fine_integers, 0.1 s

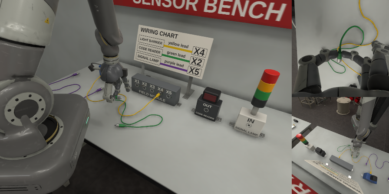R 212 374 90, 0 0 -100, 30 95 0, 7, tips 0 -18 157, 30 101 174, 0 12 159, -30 95 177. Base. Camera 310 -327 568, 5 83 -56, 100 -4 3
21223,37354,9029,4828,31033,13,679,0,-1775,15695,3034,10086,17415,0,1234,15923,-3034,9479,17658,0,0,0

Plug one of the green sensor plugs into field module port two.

22640,38786,9014,324,31393,746,0,0,-417,14899,3034,9986,17415,0,-838,14599,-3034,9464,17668,6,1,1
